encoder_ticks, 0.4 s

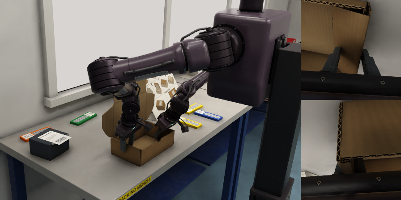R joints 46 44 -95 104 -25 -59 119, 439 -137 23, 51 -5 -86, 8 100 0, 9. L joints 72 36 -107 99 -49 -23 142, 451 87 64, 20 -18 -96, 7 98 -16, 41. Torso joints 900. Base. Camera -269 1089 737, 49 -79 -36, -84 -54 4
2575,2550,969,3229,1764,1376,3399,9,2866,2459,834,3172,1490,1789,3663,41,900,0,0,2048

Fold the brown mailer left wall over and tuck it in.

2585,2542,929,3218,1828,1371,3377,0,2851,2395,784,3165,1493,1612,3700,40,898,0,0,2048
